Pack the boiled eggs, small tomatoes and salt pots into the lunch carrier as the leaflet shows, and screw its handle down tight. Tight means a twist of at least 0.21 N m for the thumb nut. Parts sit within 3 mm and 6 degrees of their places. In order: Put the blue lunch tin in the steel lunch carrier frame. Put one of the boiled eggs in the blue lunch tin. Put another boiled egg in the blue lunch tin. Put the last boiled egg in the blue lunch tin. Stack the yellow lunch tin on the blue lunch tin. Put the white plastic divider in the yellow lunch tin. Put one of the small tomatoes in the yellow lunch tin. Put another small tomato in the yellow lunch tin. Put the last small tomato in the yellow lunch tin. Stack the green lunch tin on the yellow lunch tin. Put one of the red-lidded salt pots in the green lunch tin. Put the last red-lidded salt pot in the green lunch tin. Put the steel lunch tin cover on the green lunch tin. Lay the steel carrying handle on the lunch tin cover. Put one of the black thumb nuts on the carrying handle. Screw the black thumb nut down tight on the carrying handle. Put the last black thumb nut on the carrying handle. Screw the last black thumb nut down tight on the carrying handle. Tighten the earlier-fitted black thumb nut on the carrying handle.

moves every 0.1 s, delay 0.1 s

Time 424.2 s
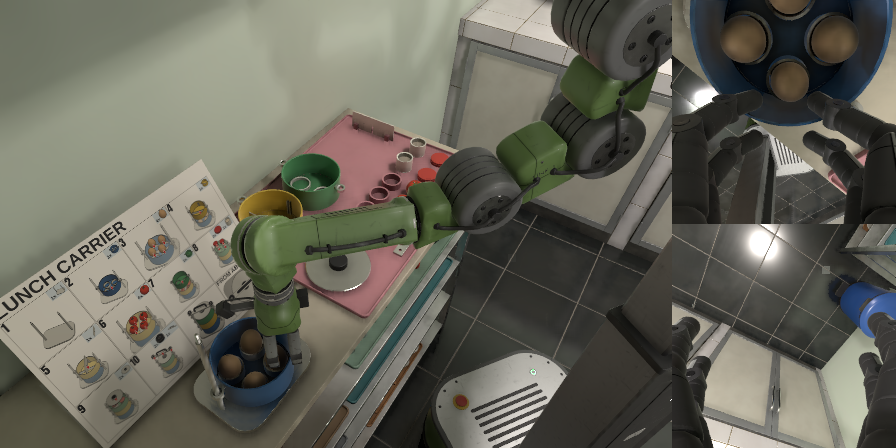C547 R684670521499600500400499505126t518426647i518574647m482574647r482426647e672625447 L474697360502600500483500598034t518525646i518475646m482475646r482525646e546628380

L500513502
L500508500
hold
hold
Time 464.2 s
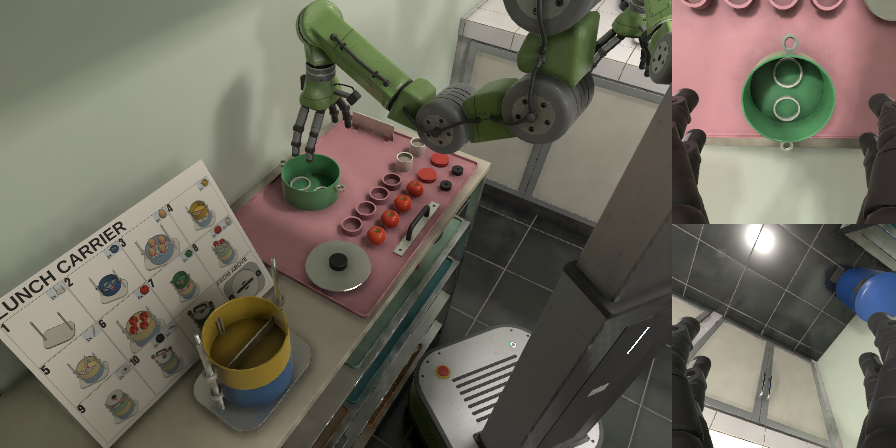C547 R674670545499600500400499505126t518426647i518574647m482574647r482426647e662625471 L489676479501600498444499417126t518573647i518428646m482426646r482573646e545632431

L527516547502500501500t500496500i500511500m500512500r500489500
L526515549t500495500i500511500m500512500r500489500
L526515550t500491500i500511500m500512500r500489500
L526516551t500490500i500511500m500512500r500489500
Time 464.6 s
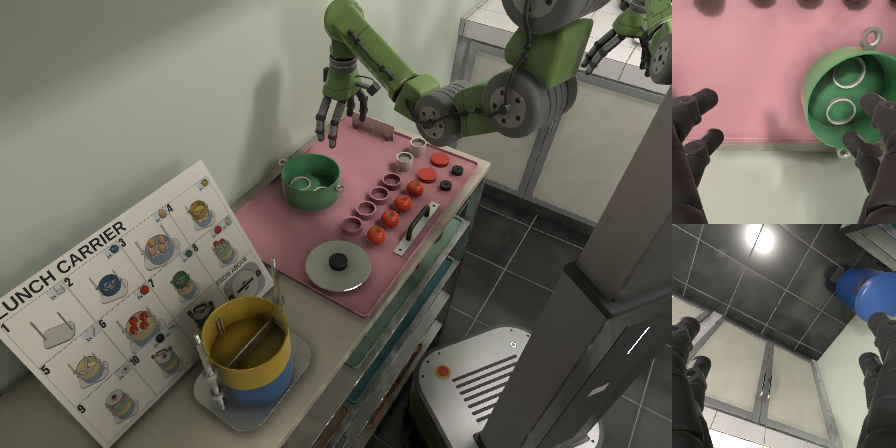C547 R674670544499600500400499505126t518426647i518574647m482574647r482426647e662625470 L500683499500600499445499417109t518566647i518442647m482441647r482559647e546634440

L526518550t500491500i500511500m500512500r500489500
L525517549t500491499i500511500m500512500r500489500
L525515547t500491499i500511500m500512500r500488500
L523514542502499500500t500491500i500512500m500512500r500488500
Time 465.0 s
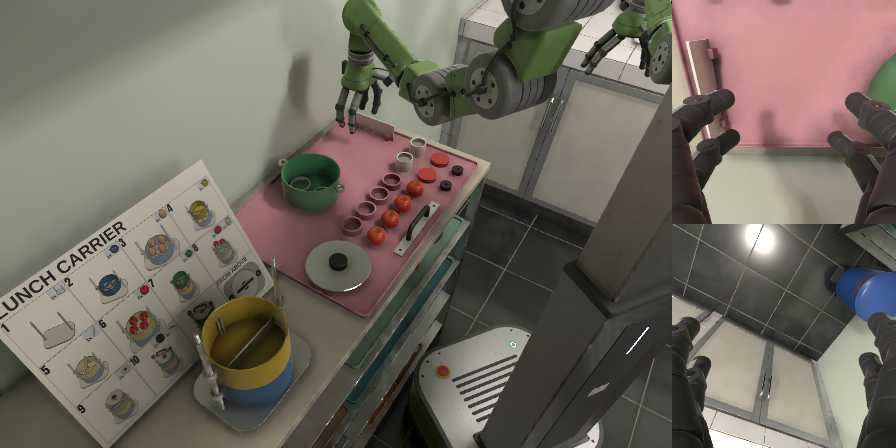C547 R674670545499600500400499505126t518426647i518574647m482574647r482426647e662625470 L511690521500600498444499417083t518554647i518455647m482456647r482545647e546632453

L521513536t500490500i500512500m500512500r500488500
R500499499 L516510528502500500500t500490500i500512500m500512500r500488500
L511506520t500491500i500512500m500512500r500488500
L505503510t500489500i500506500m500505500r500494500
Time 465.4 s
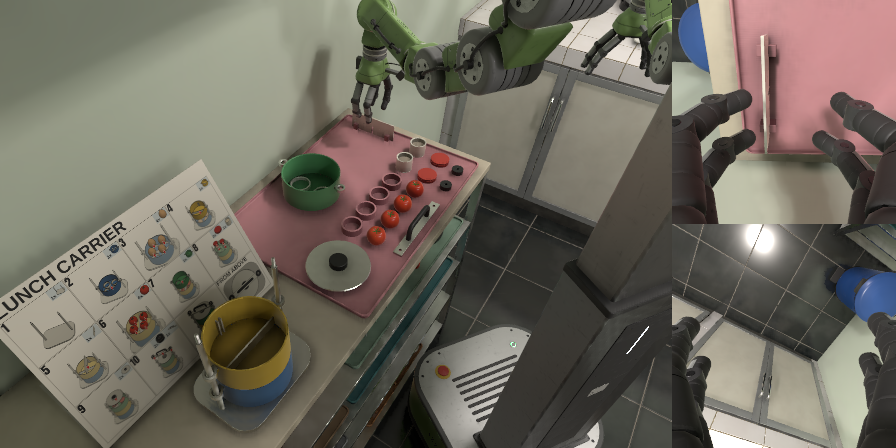C547 R674670545499600500400499505126t518426647i518574647m482574647r482426647e662625470 L519696537500600499445499416057t518542647i518469647m482469647r482532647e547627465

Lt500488500i500506500m500505500r500494500
Lt500488500
Lt500498499i500505499m500504499r500496499
Lt500492498i500515496m500515496r500485496
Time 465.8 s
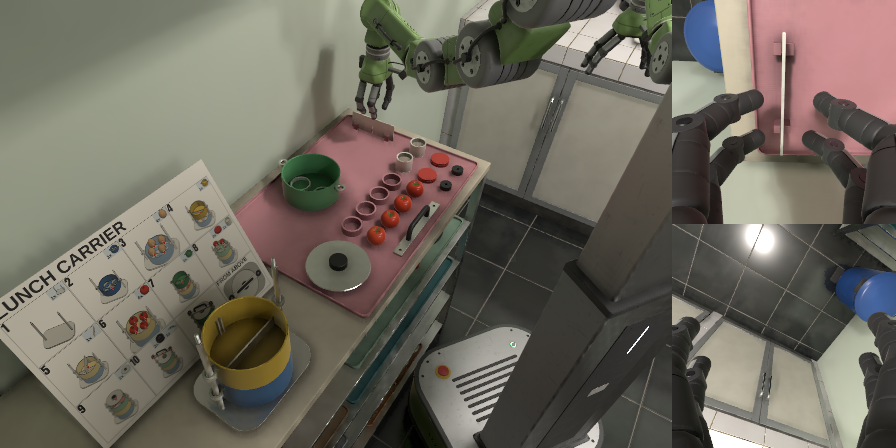C547 R674670545499600500400499505126t518426647i518574647m482574647r482426647e662625470 L521697540500600500445500417036t518528647i518477647m482477647r482523647e547626467

Lt500496500i500500499m500501500r500499500
L499500499t500494499i500506498m500506498r500494498
L498501500t500499501i500493502m500493502r500507502
Lr500505501
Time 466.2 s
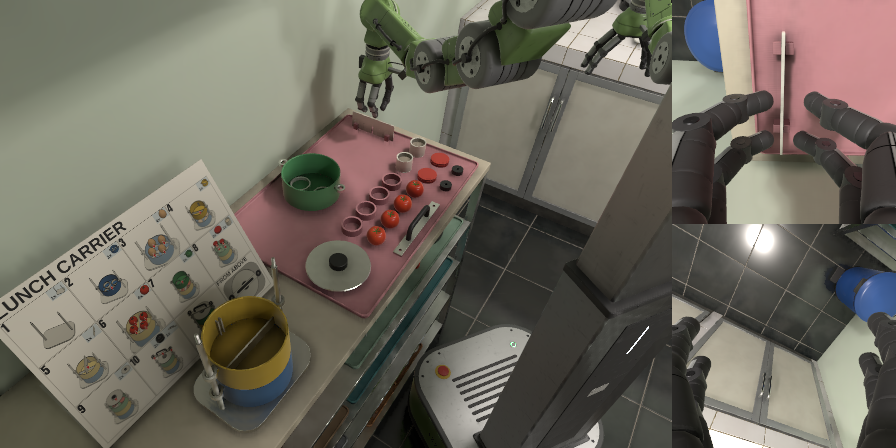C547 R674670545499600500400499505126t518426647i518574647m482574647r482426647e662625470 L520697540500600500445500417023t518522646i518483645m482483645r482517646e547626467

L499500499
L500500498
hold
L501500498
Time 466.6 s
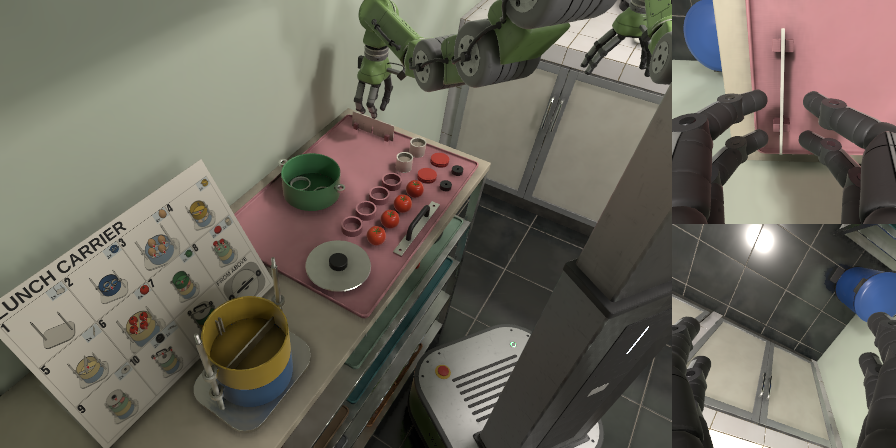C547 R674670545499600500400499505126t518426647i518574647m482574647r482426647e662625470 L520697540500600500445500417028t518522646i518479647m482479646r482521646e546626467

L502506499
L503514499
L502519500
L501520499
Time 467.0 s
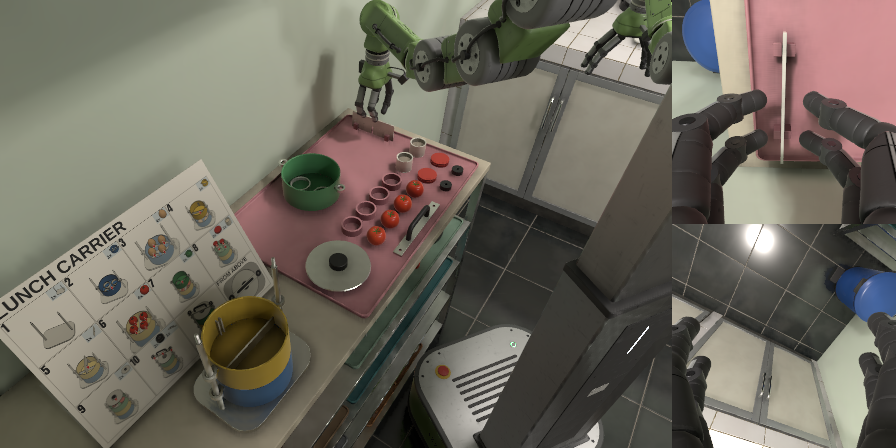C547 R674670545499600500400499505126t518426647i518574647m482574647r482426647e662625470 L521701540500600500445500417028t518522646i518479647m482479647r482522646e547626468

L500515499
L501510498
hold
hold
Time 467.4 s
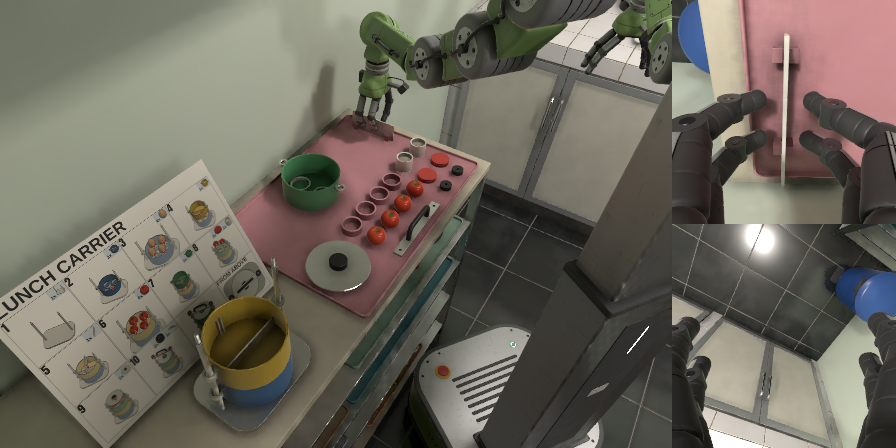C547 R674670545499600500400499505126t518426647i518574647m482574647r482426647e662625470 L521708540500600500445500417028t518522646i518479647m482478647r482522646e546625469

L500499499
Lt500498500i500503500m500502500r500498500
Lt500495500i500505500m500505500r500495500
Li500505500
L500499498t500495500i500505500m500505500r500495500
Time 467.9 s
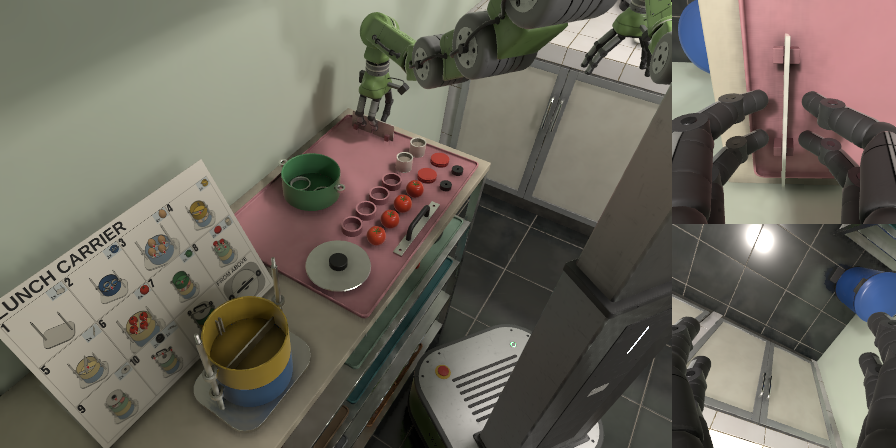C547 R674670545499600500400499505126t518426647i518574647m482574647r482426647e662625470 L521708540500600500445500417024t518520646i518481647m482480647r482520646e546625469

Lt500496500i500505500m500505500r500495500
Lt500496500i500505500m500505500r500495500
Lt500496500i500505500m500505500r500495500
Lt500496500i500506500m500505500r500495500
